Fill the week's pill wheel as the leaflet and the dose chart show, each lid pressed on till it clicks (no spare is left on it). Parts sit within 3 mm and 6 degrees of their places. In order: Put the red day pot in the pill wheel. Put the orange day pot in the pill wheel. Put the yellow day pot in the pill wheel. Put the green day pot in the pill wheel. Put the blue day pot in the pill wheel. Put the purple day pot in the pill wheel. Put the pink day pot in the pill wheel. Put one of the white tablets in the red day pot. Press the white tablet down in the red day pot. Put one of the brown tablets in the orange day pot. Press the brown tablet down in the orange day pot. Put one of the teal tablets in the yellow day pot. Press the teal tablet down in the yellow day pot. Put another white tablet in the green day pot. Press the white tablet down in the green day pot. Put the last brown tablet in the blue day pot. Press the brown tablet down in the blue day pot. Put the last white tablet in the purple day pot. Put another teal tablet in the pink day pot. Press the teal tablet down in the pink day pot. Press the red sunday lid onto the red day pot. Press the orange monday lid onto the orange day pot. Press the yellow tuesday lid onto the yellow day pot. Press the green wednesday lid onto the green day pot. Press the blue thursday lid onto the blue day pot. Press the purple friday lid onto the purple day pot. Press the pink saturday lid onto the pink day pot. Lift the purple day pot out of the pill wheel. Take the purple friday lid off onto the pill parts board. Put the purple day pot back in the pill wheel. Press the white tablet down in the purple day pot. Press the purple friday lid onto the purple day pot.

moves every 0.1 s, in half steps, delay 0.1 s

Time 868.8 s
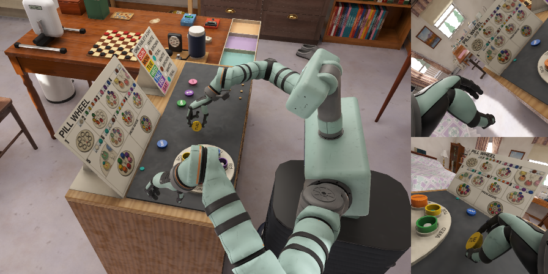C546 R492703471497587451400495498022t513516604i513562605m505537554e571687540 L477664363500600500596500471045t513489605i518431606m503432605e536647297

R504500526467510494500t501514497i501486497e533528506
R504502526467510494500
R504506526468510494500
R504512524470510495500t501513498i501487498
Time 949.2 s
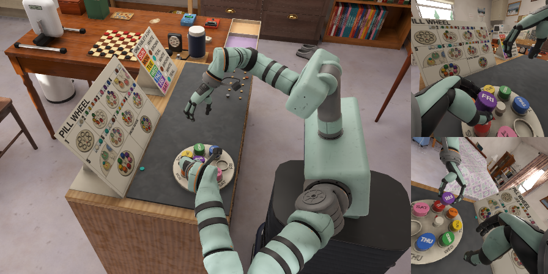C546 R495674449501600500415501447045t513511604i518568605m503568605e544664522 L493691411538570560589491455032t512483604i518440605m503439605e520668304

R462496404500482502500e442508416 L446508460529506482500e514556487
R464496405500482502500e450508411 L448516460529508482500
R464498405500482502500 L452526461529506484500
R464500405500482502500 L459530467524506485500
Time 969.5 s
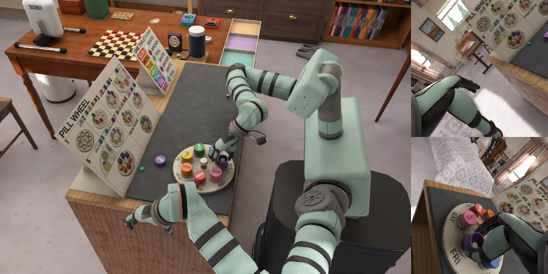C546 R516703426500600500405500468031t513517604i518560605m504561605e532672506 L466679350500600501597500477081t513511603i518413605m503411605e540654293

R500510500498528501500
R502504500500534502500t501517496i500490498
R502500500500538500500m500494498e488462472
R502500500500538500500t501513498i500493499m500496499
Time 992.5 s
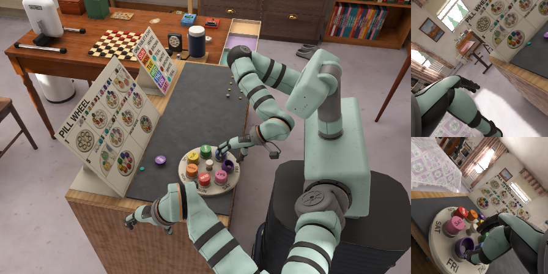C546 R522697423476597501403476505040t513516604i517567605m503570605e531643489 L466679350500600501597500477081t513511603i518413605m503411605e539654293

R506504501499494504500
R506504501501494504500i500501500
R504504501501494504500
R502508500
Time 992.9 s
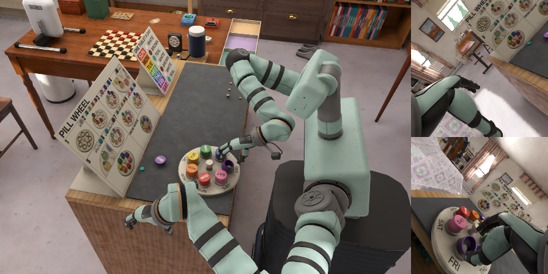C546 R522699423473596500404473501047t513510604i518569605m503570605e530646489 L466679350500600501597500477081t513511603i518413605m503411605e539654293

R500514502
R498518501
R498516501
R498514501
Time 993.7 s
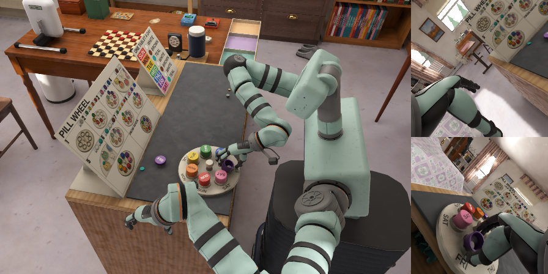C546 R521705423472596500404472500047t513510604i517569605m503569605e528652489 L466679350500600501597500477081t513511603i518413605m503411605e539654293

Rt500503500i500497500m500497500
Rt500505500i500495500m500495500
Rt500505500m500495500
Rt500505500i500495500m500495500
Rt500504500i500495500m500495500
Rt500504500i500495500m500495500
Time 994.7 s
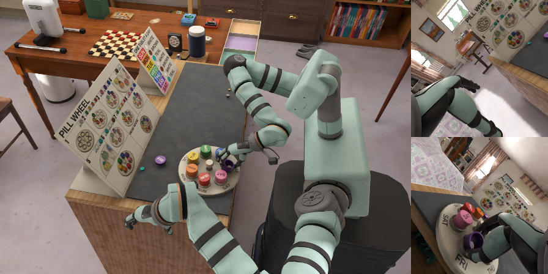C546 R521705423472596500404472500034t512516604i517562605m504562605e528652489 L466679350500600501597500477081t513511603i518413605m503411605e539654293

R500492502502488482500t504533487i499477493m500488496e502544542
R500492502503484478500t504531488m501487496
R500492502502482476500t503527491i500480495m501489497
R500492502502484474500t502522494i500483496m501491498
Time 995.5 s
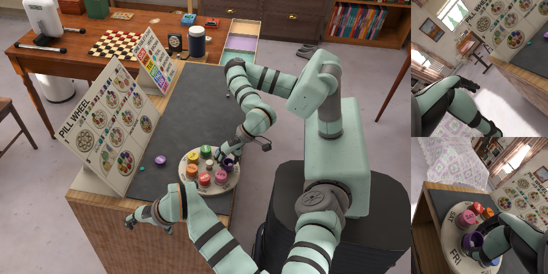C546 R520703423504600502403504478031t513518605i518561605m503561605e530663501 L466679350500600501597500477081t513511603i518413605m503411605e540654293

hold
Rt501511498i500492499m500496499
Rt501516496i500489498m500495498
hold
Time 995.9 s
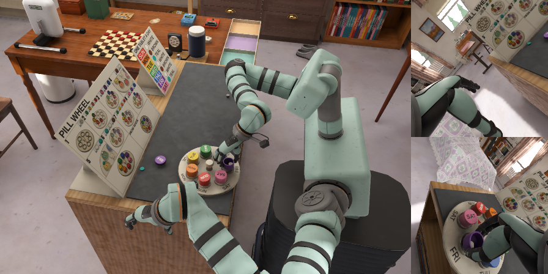C546 R520702423509600502404509473032t513516605i518561605m503561606e530664502 L466679350500600501597500477081t513511603i518413605m503411605e540654293

R502498500t501516496m500494498
hold
Rt502518496i499488497
hold
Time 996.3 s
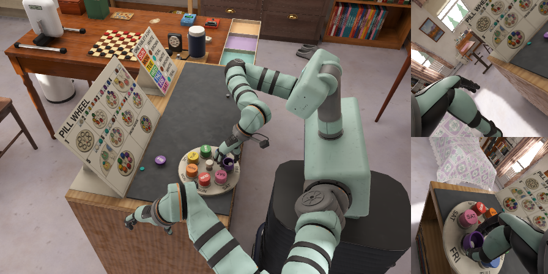C546 R520702423509600502404509473031t513517604i518561605m503560605e530664502 L466679350500600501597500477081t513511603i518413605m503411605e540654293

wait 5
Rt501517496
hold
hold
hold
hold
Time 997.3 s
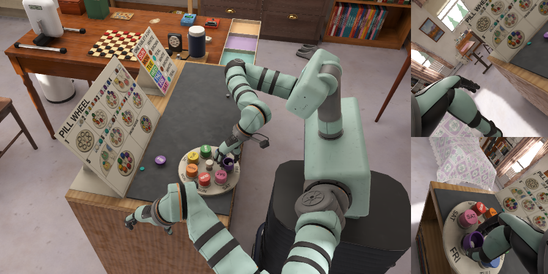C546 R520702423509600502404509473031t513517604i517561605m503560605e530664502 L466679350500600501597500477081t513511603i518413605m503411605e540654293

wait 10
R502502500503504503500
R502506500505508505500
R502506500503512503500
R501504502502518500500
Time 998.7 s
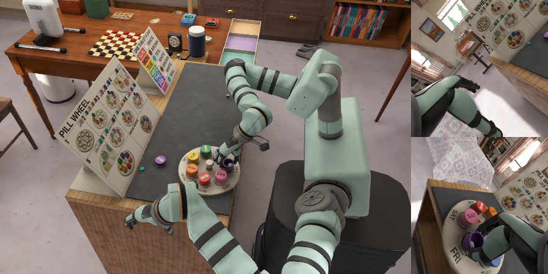C546 R520704423507600504403508478031t513517604i517561605m503560605e530663500 L466679350500600501597500477081t513511603i518413605m503411605e540654293

R501504502500528500500
R501504502500532502500e495474478
R501502502500534502500
R501502502500534500500t500513497i500491498m501496499
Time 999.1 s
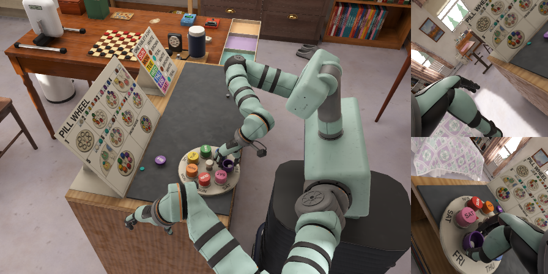C546 R520705423508600503400508499031t513517604i518561605m503560605e529657496 L466679350500600501597500477081t513511603i518413605m503411605e539654293

R501502502500532500500t500504500i500497500m500499500
R501502502500528500500t500499500i500501500m500501500
R501502502500518500500t500499500i500502500m500501500
R504502501t500499500i500502500m500502500
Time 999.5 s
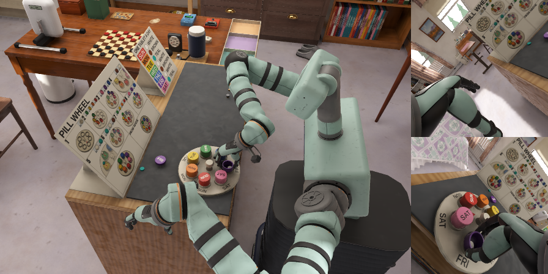C546 R520706423508600501403508521034t513515605i518562605m503561605e529649490 L466679350500600501597500477081t513511603i518413605m503411605e539654293

R504500501t500498500i500503500m500503500
Rt500495500i500505500m500507500
Rm500508501
Rt500497500m500505500
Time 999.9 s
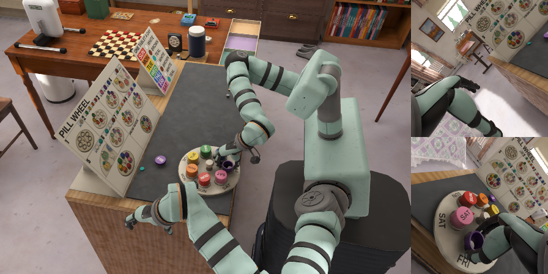C546 R520707423508600501403508522043t513511605i518567605m503567605e529648490 L466679350500600501597500477081t513511603i518413605m503411605e539654293

hold
hold
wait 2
R501492502
R501484502e501504504
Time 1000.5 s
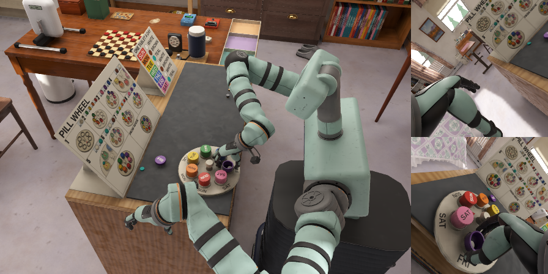C546 R520706423508600501403508522046t513510605i518568605m503568605e529648490 L466679350500600501597500477081t513511603i518413605m503411605e539654293

R504478501
R504474501
R502470500
R500470502
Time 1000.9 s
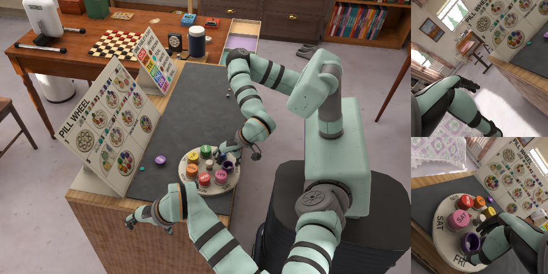C546 R520702423508600501403508522046t513510605i518568605m503568605e530646490 L466679350500600501597500477081t513511603i518413605m503411605e540653293

R490478506499500504500
R480486507499500506500
R475488508499500506500
R475488510500500508500
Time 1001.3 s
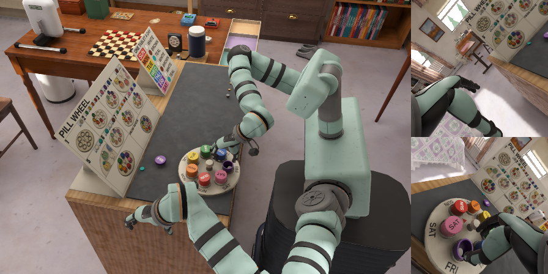C546 R516698424506600501403506522046t513510605i518568605m503568605e531644492 L466679350500600501597500477081t513511603i518413605m503411605e540653293

R475488510500500508500e497520512
R478490507498500508500
R488494505499500506500
hold
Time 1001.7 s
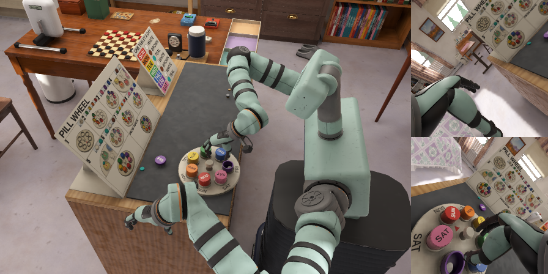C546 R511696425501600500403501522046t513510605i518568605m503568605e531647494 L466679350500600501597500477081t513511603i518413605m503411605e539654293

hold
hold
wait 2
Ri500502500m500499500
R502496500t500495501i499507501m501489496
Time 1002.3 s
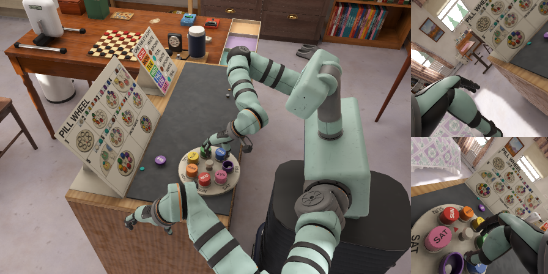C546 R510696426500600500402500522046t513510605i518568605m503568605e531647494 L466679350500600501597500477081t513511603i518413605m503411605e539654293

Rt500487500i497515500m501476483
Rt500482499i496518499m502471467
Rt500484498i496514498m501479464
Rm501491474
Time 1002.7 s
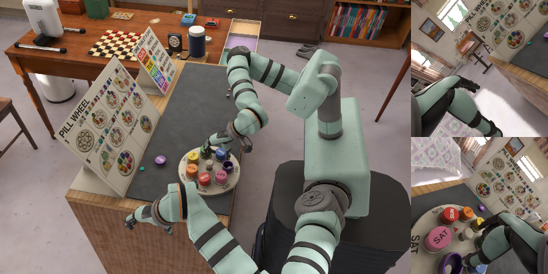C546 R510696425500600500402500522052t513499605i515581606m504546589e531646494 L466679350500600501597500477081t513511603i518413605m503411605e539654293

hold
hold
Rm500500498
hold
hold
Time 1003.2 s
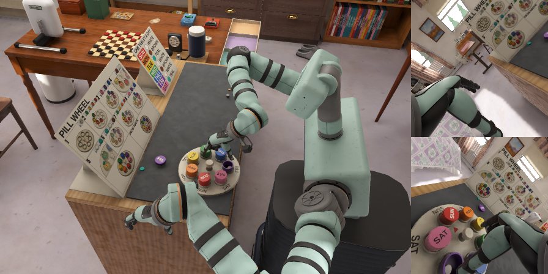C546 R510696425500600500402500522060t513490603i513588604m505537562e531646494 L466679350500600501597500477081t513511603i518413605m503411605e539654293

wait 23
R503502503500502500500t500504501i500495501
R503508503500504500500t500508500i500490497
R504510501500504500500t500509498i500491497
R504508501i500497498
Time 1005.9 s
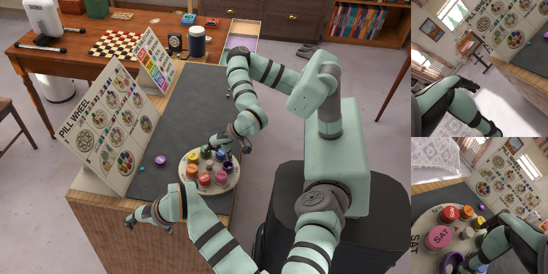C546 R510698426500600500403500524051t513495604i513579606m505537562e531647494 L466679350500600501597500477081t513511603i518413605m503411605e539654293

R504508501500504500500t500505497i500500498
R503508503t500510501i500492501m500500499
R503506503500504500500t500501499i500499497m501500500
R503506503t500505499i500496500
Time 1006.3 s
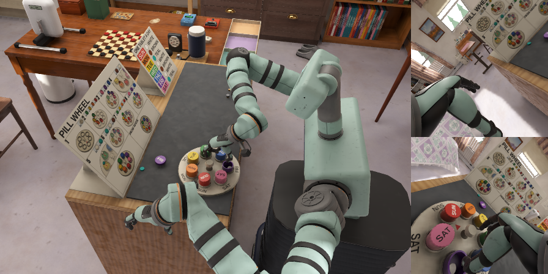C546 R511700426500600500404500526039t513504602i513574603m505537562e531647493 L466679350500600501597500477081t513511603i518413605m503411605e539654293

R504504501t501512498i501489499m500500498
R504504501500502500500t500500499i500499500m499500500
Rt500505500i500494499m500500499
R502502500500502502500t499505500i500495499m500500498
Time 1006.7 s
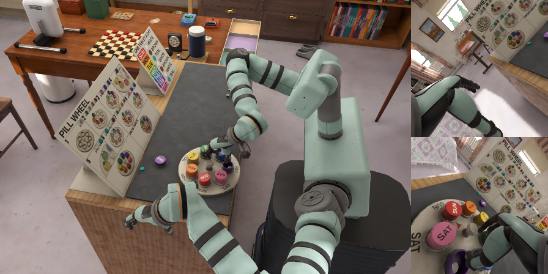C546 R511702426500600500404500528031t513509601i513569602m505537561e530647493 L466679350500600501597500477081t513511603i518413605m503411605e539654293

Rt500503501i500497500m500500499
Rt500493502i500507502m500500501
R504498501t500485502i500513503m500500503
Ri500514502
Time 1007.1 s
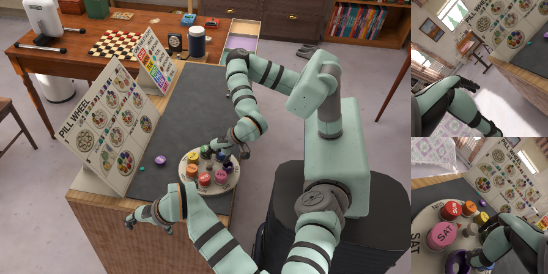C546 R511702426500600500404500529037t513506603i513573604m505537561e530647492 L466679350500600501597500477081t513511603i518413605m503411605e539654293

Ri500508501
Ri500502500
hold
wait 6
R503508503500502500500
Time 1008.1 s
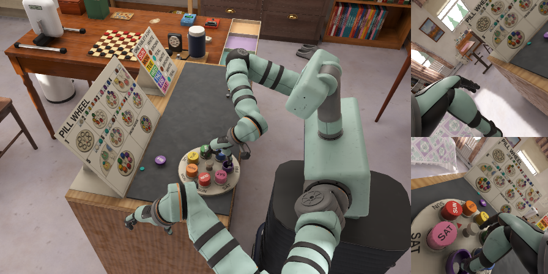C546 R511702426500600500404500529048t513498603i513580604m505537563e530648492 L466679350500600501597500477081t513511603i518413605m503411605e539654293

R503520505500504500500
R503520503
R504514501
R504506501
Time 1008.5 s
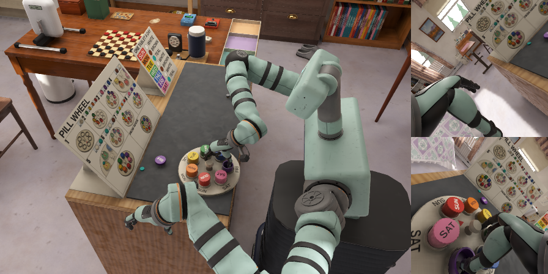C546 R511706426500600500405500530048t513498603i513580604m505537563e529650492 L466679350500600501597500477081t513511603i518413605m503411605e539654293

hold
R501502502
hold
hold
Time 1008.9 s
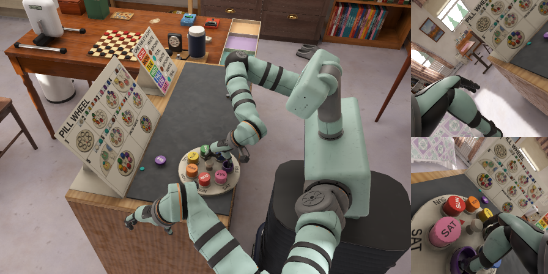C546 R511707426500600500405500530048t513498603i513580604m505537563e529650492 L466679350500600501597500477081t513511603i518413605m503411605e539654293

hold
R500502502
R495502505
R492502506t501500501
R490500506e498518510
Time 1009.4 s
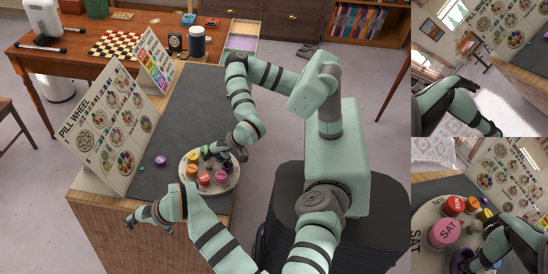C546 R510707426501600500405501530049t512497603i513580604m505537563e529650493 L466679350500600501597500477081t513511603i518413605m503411605e539654293

R495492505t501502501
R500482502
R502474500t500502500
R504474501
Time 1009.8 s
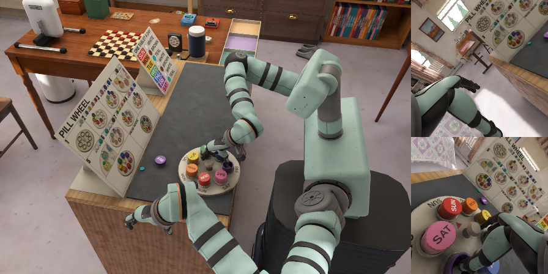C546 R509705427500600500405500530049t513497604i513580604m505537563e530651493 L466679350500600501597500477081t513511603i518413605m503411605e539654293

R504482501
hold
hold
hold
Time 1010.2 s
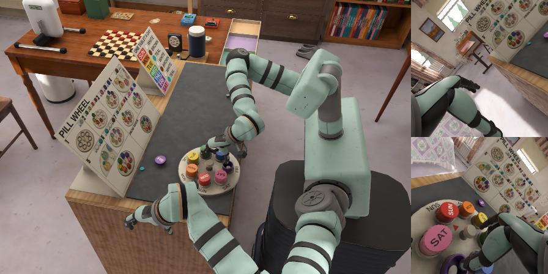C546 R509702427500600500405500530048t513498604i513580604m505537563e530648493 L466679350500600501597500477081t513511603i518413605m503411605e540654293

hold
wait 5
R508500500
R513506499
R510512500
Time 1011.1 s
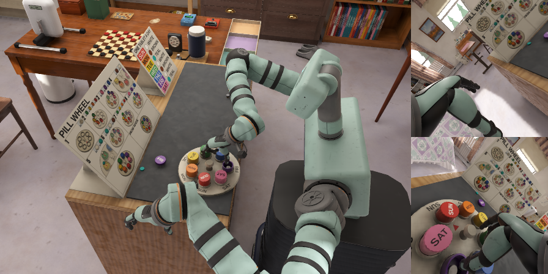C546 R509702427500600500405500530048t513498604i513580604m505537563e530648493 L466679350500600501597500477081t513511603i518413605m503411605e540654293

R506514501
R504516501
R502514500
R500506502
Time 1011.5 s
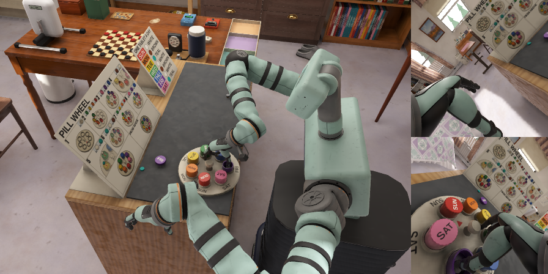C546 R510706427500600500405500530048t513498604i513580604m505537563e530650493 L466679350500600501597500477081t513511603i518413605m503411605e540654293

R500502502
R497502503
R495500503t500501500
R495492503e499510506
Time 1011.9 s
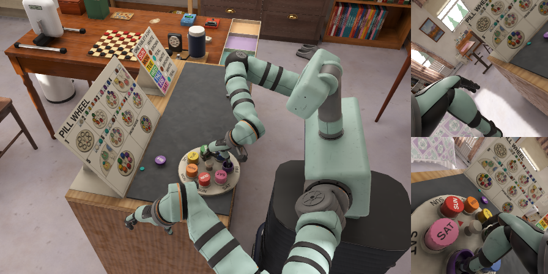C546 R510707427500600500405500530050t513496604i513580604m505537563e530651493 L466679350500600501597500477081t513511603i518413605m503411605e539654293

R500482502t500503500
R502476500t500501500
R504474501
R504482501
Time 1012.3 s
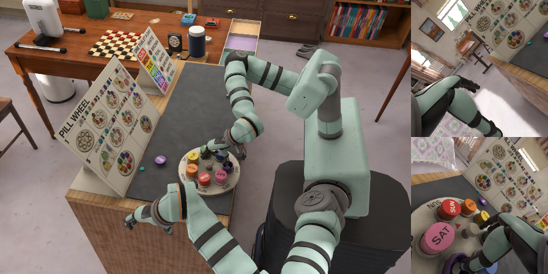C546 R509704427500600500405500530048t513498604i513580604m505537563e530650493 L466679350500600501597500477081t513511603i518413605m503411605e540654293

hold
R501496502
hold
hold
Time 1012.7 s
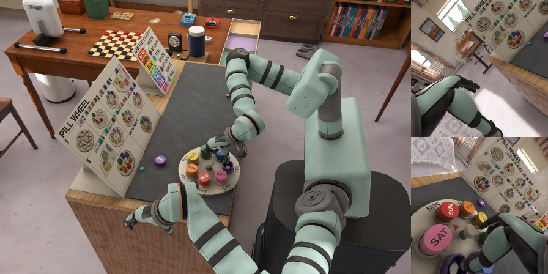C546 R509702427500600500405500530048t513498604i513580604m505537563e530648494 L466679350500600501597500477081t513511603i518413605m503411605e539654293

hold
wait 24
R502492500
R502484500
R502478500
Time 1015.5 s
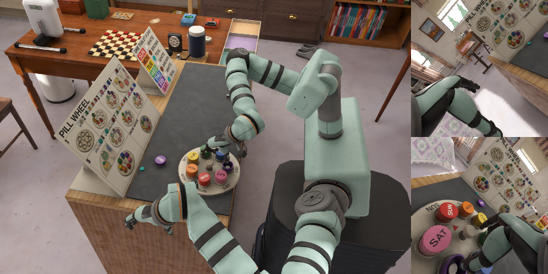C546 R509701427500600500405500530048t513498604i513580604m505537563e531648493 L466679350500600501597500477081t513511603i518413605m503411605e540654293

R502474500
R497478503
R486484505500498500500
R472486505500496500500e495528513
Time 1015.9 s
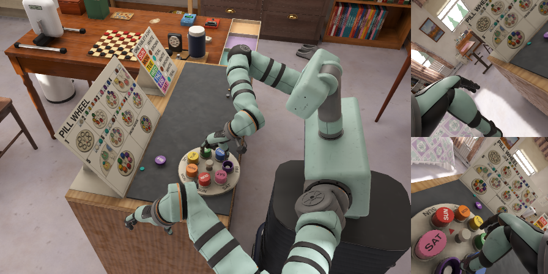C546 R508697427500600500405500530048t513498604i513580604m505537563e532645494 L466679350500600501597500477081t513511603i518413605m503411605e540654293

R457486506500494500500
R440488508500492500500
R425490510500490502500
R412492513500488502500
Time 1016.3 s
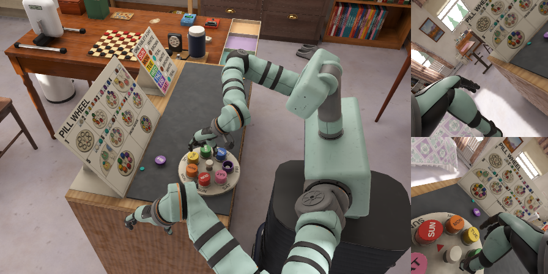C546 R496695428501600500403501525048t513498604i513580604m505537563e531651496 L466679350500600501597500477081t513511603i518413605m503411605e540653293

R406494514500486502500
R406500514500486502500e488562491
R412506513500488502500e488558483
R423512512500490502500
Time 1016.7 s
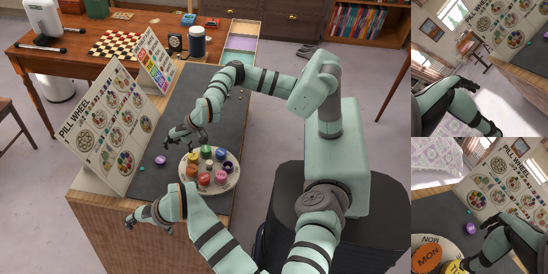C546 R475695431502600500401502515048t513498604i513580604m505537563e528662495 L466679350500600501597500478081t513511603i518413605m503411605e540653293

R436516509499490504500
R455516507499492504500
R470512505
R485508502499498504500
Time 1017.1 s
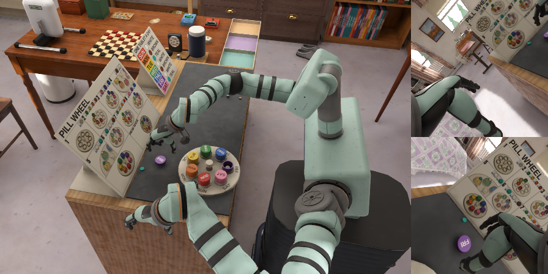C546 R461699433501600500400501509048t513498604i513580604m505537563e526670491 L466679350500600501597500477081t513511603i518413605m503411605e540653293

R496502501500498502500
hold
hold
hold
hold
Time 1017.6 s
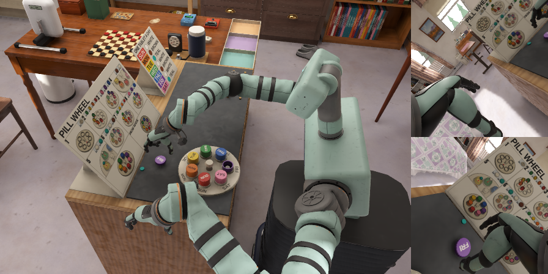C546 R460699433500600500400500508048t513498604i513580604m505537563e526670491 L466679350500600501597500477081t513511603i518413605m503411605e540653293

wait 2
Rt500498500i501502500m500500505
Rt500495500i502505500m499504521
Rt500493500i504507500m498525537
Rt500493499i504506500m498544536
Ri503504500m499545523
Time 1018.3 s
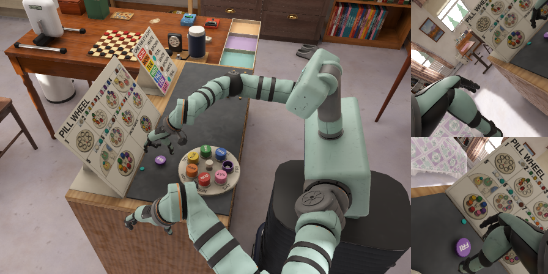C546 R460699433500600500400500508056t513494604i515585604m504540583e526670491 L466679350500600501597500477081t513511603i518413605m503411605e540653293

Rt500498500m500532507
Rm500517500
hold
hold
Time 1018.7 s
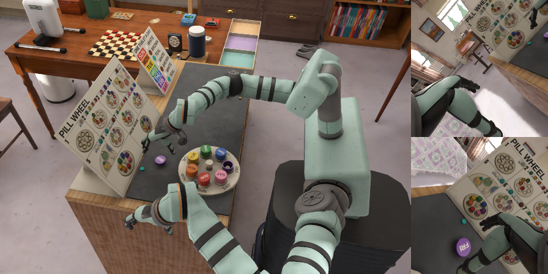C546 R460699433500600500400500508081t513489603i518589604m503586606e526670491 L466679350500600501597500477081t513511603i518413605m503411605e540653293

hold
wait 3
Rt500504501i500496501m500495500
Rt500509501i500490501m500489500
R503494503t500512501i500488501m500487500
